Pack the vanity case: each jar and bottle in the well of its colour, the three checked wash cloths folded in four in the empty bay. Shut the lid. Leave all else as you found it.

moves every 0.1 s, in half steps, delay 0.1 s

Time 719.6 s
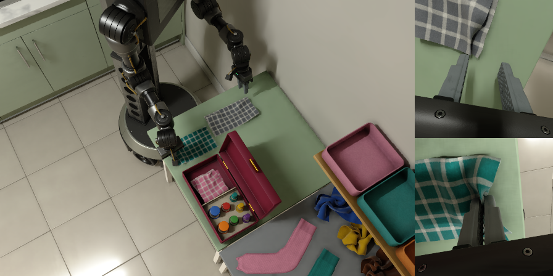C567 R480935413507600504415508448004e442872479 L563927495516595474451531581036e514871575

R500486500498500503500
R500488500
R500492500
R500494500499500502500
hold
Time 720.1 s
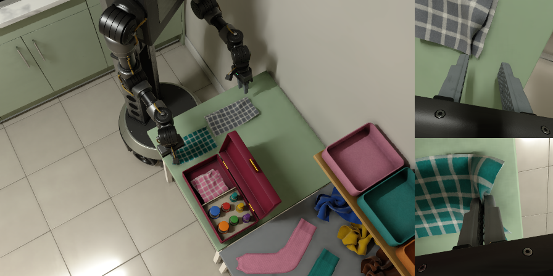C567 R480932413505600503415506448004e438872477 L563927495516595474451531581036e514871575

hold
hold
hold
R503496499498498499500
R506488502496496499500
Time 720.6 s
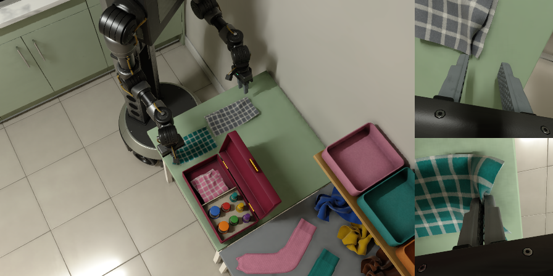C567 R480932413504600503415505447004e437872476 L563927495516595474451531581036e514871575

R508478506492492497500
R511470508489488495500
R518460510484484491500
R522452510481482489500
R524448512481480489500
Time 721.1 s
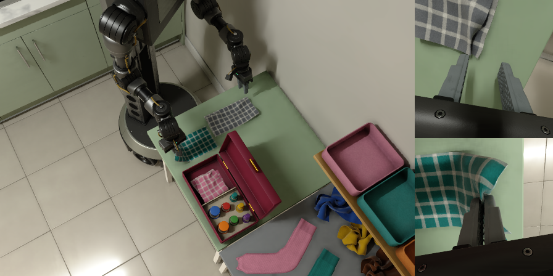C567 R484924415509599493421503439004e432872478 L563927495516595474451531581036e514871575

R525446510481478489500
R523448509480476491500
R521452508480474491500
R521454505480472494500
R522456503482472495500
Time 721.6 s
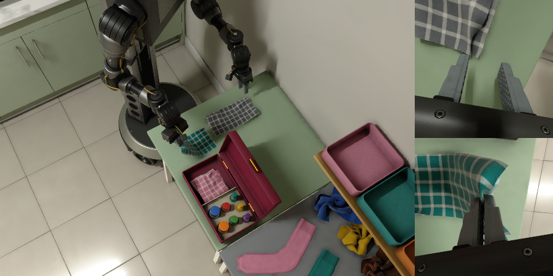C567 R489911417520596478435497424004e420870477 L563927495516595474451531581036e514871575

R519458501481472496500
R519460501481472496500
R516460501481472496500
R518460503482470495500
R520460502483470493500e498502513
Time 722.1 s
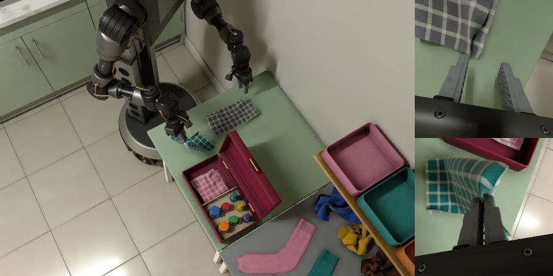C567 R494900417530590468456484412004e408867464 L563927495516595474451531581036e514871575

R520460502482470495500e505504525
R519460501482472497500
R515464496480472501500
R515468493481472504500
R513468492480472508500
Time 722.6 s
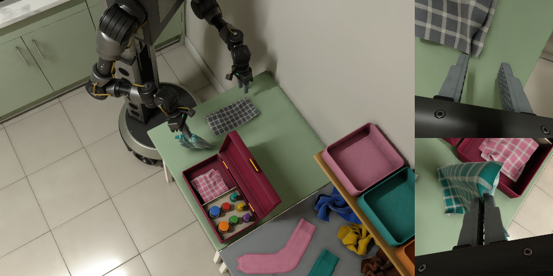C567 R498891417540584464477471407004e407867464 L563927496516595473451531581036e514871575

R512470494479474510500
R510472492476476510500
R510474492476478510500
R511474491476478510500
R512476489476480510500
